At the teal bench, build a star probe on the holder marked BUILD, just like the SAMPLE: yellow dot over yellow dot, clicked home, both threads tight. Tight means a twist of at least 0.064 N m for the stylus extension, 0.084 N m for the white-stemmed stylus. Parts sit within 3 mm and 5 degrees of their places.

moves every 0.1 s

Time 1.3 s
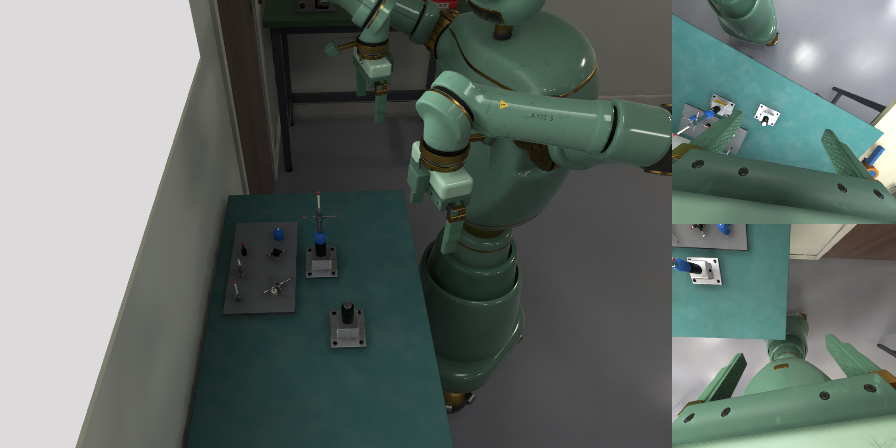C544 R517657505501600500470500595110e497611575 L536645399500600499530499404110e609598391

hold
B500504501
B501513503
L501500498 B503524506
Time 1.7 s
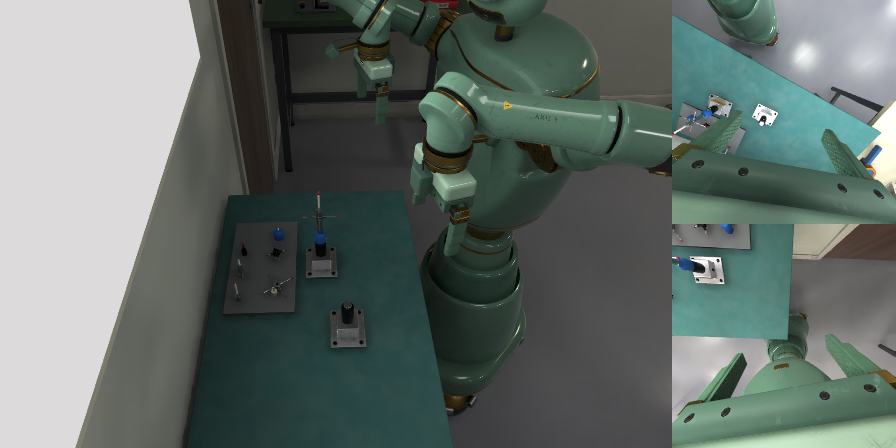C544 R518657502501600500470500595110e497611572 L538644396500600499530499405110e610598389

B504534508
R501500497 B505543510
B506548512
B506549512
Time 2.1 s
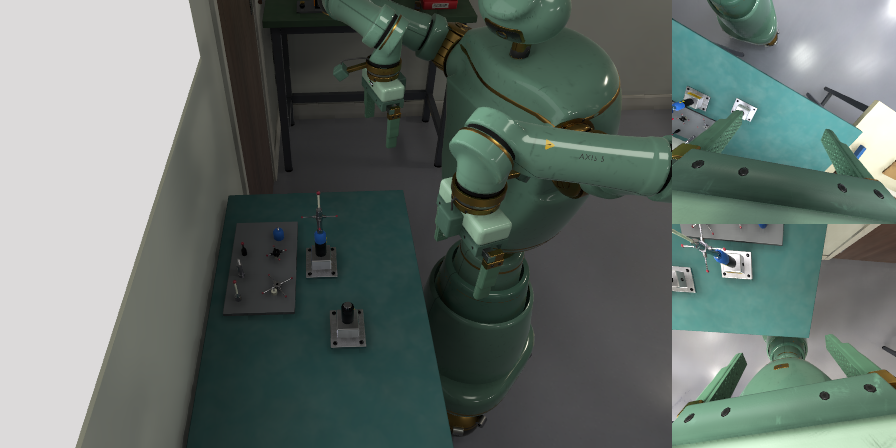C544 R522657480501600500467500594110e499611551 L545645374500600499533499406110e617598372

B505548511
B504543510
B503534509
B503522506
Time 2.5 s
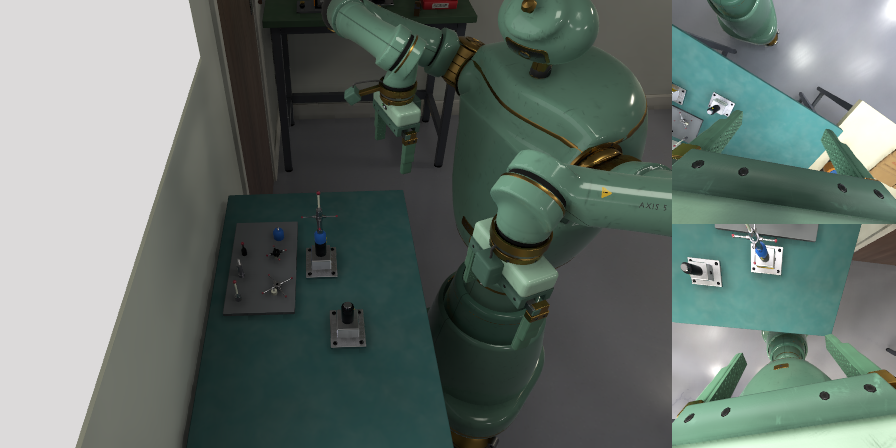C544 R527657460501600501464500593110e502611530 L553645356500600500536500407110e625598354

B502511502
B502505501
B506506502
L501500500 B511510503
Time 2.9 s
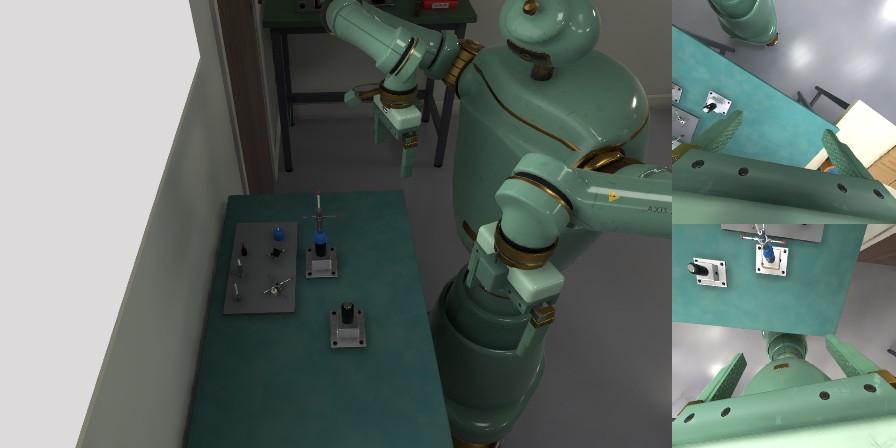C544 R526657458501600500463500593110e501611525 L553644353500600499536499407110e626598350

B516515504
B519519505
B522522506
B525524507
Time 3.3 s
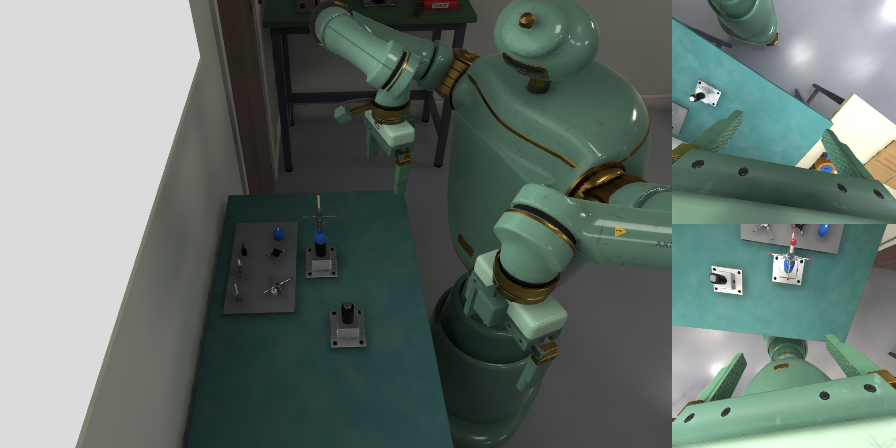C544 R521657445501600500462500592110e496611514 L550644341500600499538499407110e623598340

B526526507
B526526507
B525525507
B524524507
